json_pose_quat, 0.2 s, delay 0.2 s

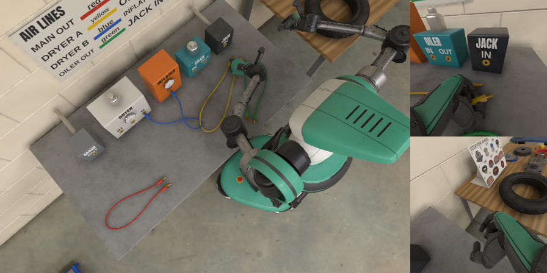R 486 -413 158, 50 39 -77, 26 -92 -30, 13, tips 18 27 106, 17 67 107, 7 44 74, -10 40 66, -22 39 59. L 530 -204 0, 28 -45 -85, -85 -52 0, 1, tips 18 -35 106, 18 -58 107, 7 -44 66, -9 -40 58, -21 -40 53. Base. Camera 124 448 1347, 17 -17 -97, -69 -72 1
{"right": {"position": [0.486, -0.413, 0.158], "rotation": [0.183, -0.938, -0.081, -0.284], "gripper": 0.013, "thumb": [0.018, 0.027, 0.106], "index": [0.017, 0.067, 0.107], "middle": [0.007, 0.044, 0.074], "ring": [-0.010, 0.040, 0.066], "little": [-0.022, 0.039, 0.059]}, "left": {"position": [0.530, -0.204, 0.000], "rotation": [0.135, 0.838, -0.471, 0.242], "gripper": 0.001, "thumb": [0.018, -0.035, 0.106], "index": [0.018, -0.058, 0.107], "middle": [0.007, -0.044, 0.066], "ring": [-0.009, -0.040, 0.058], "little": [-0.021, -0.040, 0.053]}, "base": [0.000, 0.000, 0.000]}

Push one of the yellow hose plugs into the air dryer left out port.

{"right": {"index": [0.017, 0.067, 0.108], "middle": [0.007, 0.044, 0.075], "little": [-0.021, 0.040, 0.058]}, "left": {"position": [0.532, -0.166, 0.060], "rotation": [0.132, 0.845, -0.458, 0.243], "gripper": 0.000, "thumb": [0.021, -0.058, 0.091], "index": [0.023, -0.036, 0.093], "middle": [0.007, -0.045, 0.063], "ring": [-0.010, -0.042, 0.057], "little": [-0.021, -0.041, 0.052]}}
